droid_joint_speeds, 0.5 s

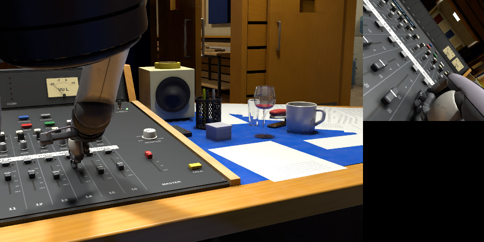R joints 105 -17 26 69 -19 12 -11, 575 190 824, 20 20 -96, 68 68 28, 0, tips 18 37 68, 15 39 104, 5 36 62, -9 34 55. Torso joints 755. Camera -170 -332 1092, 92 35 -20, 35 -94 -1

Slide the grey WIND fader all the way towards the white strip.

[-0.09, -0.04, 0.02, -0.20, -0.02, -0.12, 0.00, 1.00, 0.000, 0.000, 0.000, 0.000, 0.000, 0.000, 0.000, 0.000, 0.000, 0.000, 0.000, 0.000, 0.000]
